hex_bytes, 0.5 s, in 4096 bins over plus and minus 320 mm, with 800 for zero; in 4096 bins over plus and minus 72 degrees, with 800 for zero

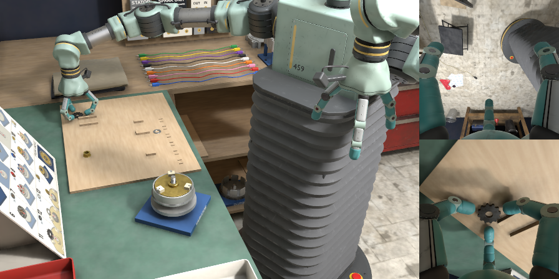R -433 809 1391, 0 100 0, 65 0 -76, 47, tips 0 -32 133, 27 16 133, -27 15 132. L 286 468 771, 0 100 0, -73 0 68, 142, tips 0 82 147, 71 -41 147, -71 -41 147. Base. Camera 1601, 1 54 84, 100 -2 0

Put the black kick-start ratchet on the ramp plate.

800800800800800800C3580082C7FD7D07E57FE82C7E3806800800800800800800000800800800800800800800800800800800800
